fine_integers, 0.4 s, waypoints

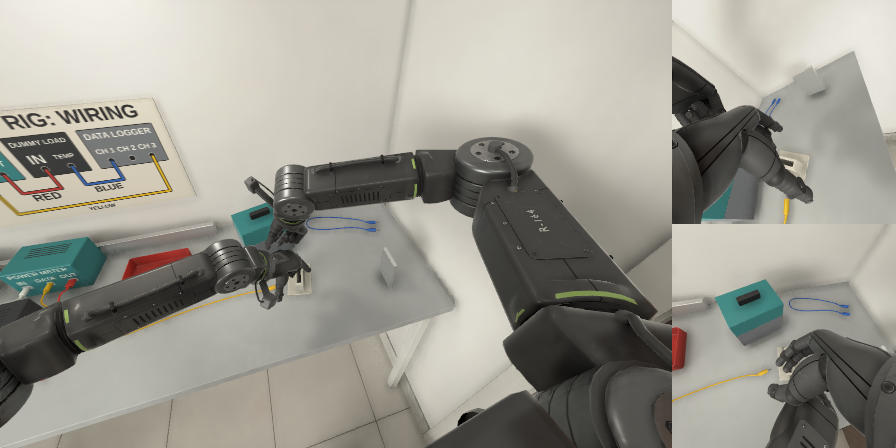R 561 -61 225, 3 59 -81, 64 -63 -44, 25, tips 13 21 104, 20 58 105, 5 58 105, -8 34 56, -18 32 50. L 491 -83 152, 4 -10 -99, -46 88 -10, 58, tips 12 10 103, 13 -85 105, 5 -37 62, -8 -34 55, -18 -33 50. Base. Head -23 43. Camera 131 -33 665, 67 -29 -68, -39 -92 0
56087,-6061,22542,-23956,-8555,-3105,2458,1261,2087,10449,1963,5814,10539,491,5796,10543,-816,3388,5558,-1754,3245,4972,49066,-8266,15159,-7470,30295,-1621,5798,1248,961,10342,1285,-8518,10511,529,-3677,6229,-849,-3354,5529,-1803,-3270,5030,0,0,0,-4007,7495

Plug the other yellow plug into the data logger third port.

56176,-6075,22525,-23954,-8553,-3106,2486,1282,2117,10455,1960,5763,10538,488,5744,10541,-825,3398,5487,-1731,3237,4968,51092,-6930,13250,-11249,29772,-2518,3869,1253,-801,10627,1232,-7179,10707,529,-3677,6030,-849,-3454,5329,-1803,-3270,4831,-3,-6,0,-3995,7511
